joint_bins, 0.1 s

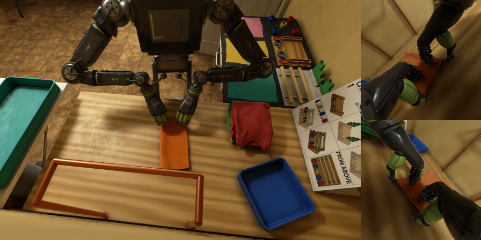R joints 43 45 -88 132 5 -65 69, 332 -49 29, 9 12 -99, 86 48 14, 44, tips 15 17 124, 21 76 125, 4 76 125, -12 77 121, -27 79 110. L joints 39 43 -84 131 5 -65 65, 333 45 27, 9 -12 -99, -86 49 -13, 44, tips 15 -18 124, 21 -76 126, 4 -77 126, -12 -77 122, -28 -79 109. Torso joints 443. Base. Camera 825 11 812, -52 3 -86, 5 100 0

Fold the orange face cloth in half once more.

127 128 128 127 127 129 128 117 128 128 128 128 128 128 128 128 128 128 128 128 128 128 128 127 128 128 127 127 129 128 117 128 128 128 128 128 128 128 128 128 128 128 128 128 128 128 128 128 128 128
